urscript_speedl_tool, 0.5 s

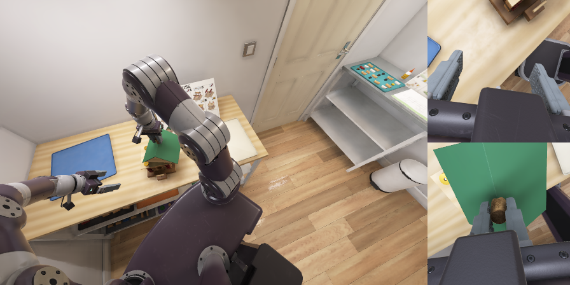R -275 632 401, 1 100 0, 100 -1 -7, 21. L -472 682 217, 28 88 39, 81 0 -58, 94. Base. Head -52 59. Camera 891, 0 85 52, 100 0 0

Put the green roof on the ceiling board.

speedl(in_tool([-0.026, -0.087, 0.038, 0.00, 0.01, -0.46]), a=5) # right
rq_move(255) # right
speedl(in_tool([-0.001, 0.000, 0.000, 0.00, 0.00, 0.00]), a=5) # left
rq_move(1) # left
set_base([0.000, 0.000, 0.000])
set_head([0.00, 0.00])
